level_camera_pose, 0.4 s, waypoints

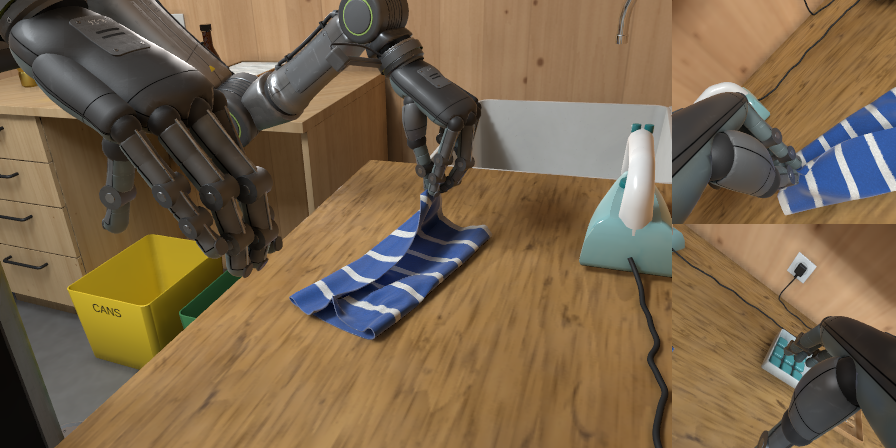R -127 185 399, 0 100 0, 91 0 -41, 114, tips 18 -13 147, 25 124 148, 5 125 149, -15 125 145, -33 123 122. L 117 314 766, -1 100 0, -76 -1 65, 0, tips 18 -45 149, 29 -58 149, 8 -59 150, -12 -51 66, -26 -49 61. Camera 410, -3 43 90, 100 7 0
R468546350500600500591500459114t500500500i500500500m500500500r500500500l500500500 L529578442499600500424499565000t500500500i500500500m500500500r500500500l500500500

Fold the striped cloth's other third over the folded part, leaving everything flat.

L526592447500600500413500550001t502480494i497507497m499508495
